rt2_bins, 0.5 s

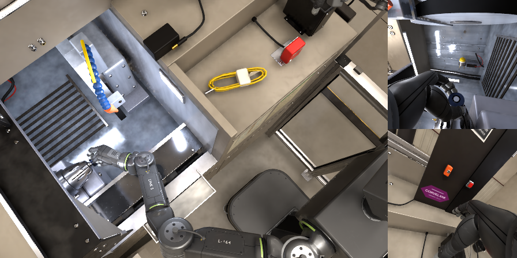R 519 -153 744, 22 8 -97, 90 -40 17, 81, tips 13 -10 103, 18 89 104, 3 89 105, -11 90 102, -24 88 86. L 681 493 234, 31 76 -58, -87 -2 -49, 27, tips 15 -17 104, 20 -57 105, 6 -57 105, -9 -36 47, -18 -35 42. Camera 329 327 1317, 19 -15 -97, -65 -76 -1

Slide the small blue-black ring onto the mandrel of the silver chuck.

0 128 127 128 128 128 128 0 128 128 128 128 128 128 128 128 128 128 128 128 128 128 128 129 131 128 128 128 128 217 128 128 128 128 128 128 128 128 128 128 128 128 128 128 128
